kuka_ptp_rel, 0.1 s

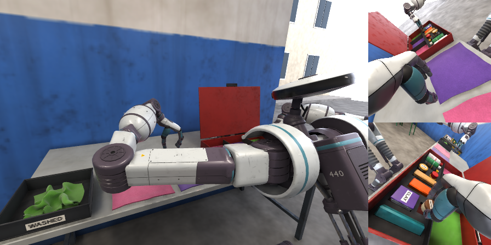R joints 126 88 -87 116 125 -76 -65, 538 -399 897, 0 0 -100, 0 100 0, 32, tips 22 31 153, 30 84 154, 6 83 154. L joints 117 74 -69 107 122 -82 -56, 620 343 955, 0 0 -100, 0 100 0, 57, tips 20 -12 153, 30 -89 156, 6 -90 155. Torso joints 284. Base. Camera -252 677 1361, 87 -40 -28, -41 -91 2

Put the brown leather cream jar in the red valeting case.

R: GRIP(17.0)
L: PTP_REL {A1 -0.75, A2 0.34, A3 -0.09, A4 -0.25, A5 -0.15, A6 0.32, A7 -0.96}
L: GRIP(57.2)
